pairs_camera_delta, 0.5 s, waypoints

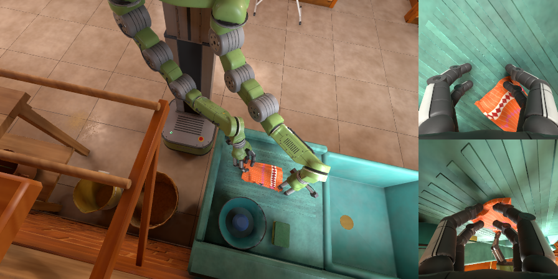R 180 125 955, 33 71 63, 70 -63 34, 16, tips 19 -16 146, 18 16 147, -18 16 147, -18 -16 147. L 380 217 935, -1 43 90, -84 49 -24, 60, tips 19 38 147, 18 -38 147, -18 -38 146, -18 38 147. Camera 938, 6 -40 -91

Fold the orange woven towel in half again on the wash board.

R: position x=+0 y=+1 z=+1 rotation rx=-0.1 ry=-0.1 rz=+0.0 grip=+2 thumb thumb_x=+0 thumb_y=+0 thumb_z=+0 index index_x=+0 index_y=+2 index_z=+1 middle middle_x=+0 middle_y=+0 middle_z=-1 ring ring_x=+0 ring_y=+0 ring_z=-1 | L: position x=-11 y=+1 z=-26 rotation rx=+0.0 ry=+0.2 rz=-0.2 grip=+1 thumb thumb_x=+0 thumb_y=+0 thumb_z=+0 index index_x=+0 index_y=+0 index_z=+0 ring ring_x=+0 ring_y=+0 ring_z=+0
